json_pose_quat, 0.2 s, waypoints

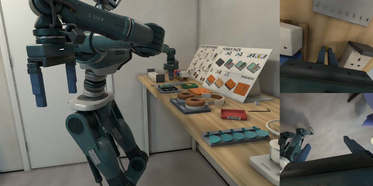R 164 -571 1075, 0 0 -100, 0 -100 0, 110. L 247 734 871, 0 0 -100, -90 -44 0, 10. Base. Camera 499 -1011 1200, -28 93 -24, 96 27 -4
{"right": {"position": [0.164, -0.571, 1.075], "rotation": [0.000, 1.000, 0.000, 0.000], "gripper": 0.110}, "left": {"position": [0.247, 0.734, 0.871], "rotation": [0.001, 0.849, -0.529, 0.000], "gripper": 0.010}, "base": [0.000, 0.000, 0.000]}

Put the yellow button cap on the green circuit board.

{"left": {"position": [0.247, 0.734, 0.877], "gripper": 0.000}}
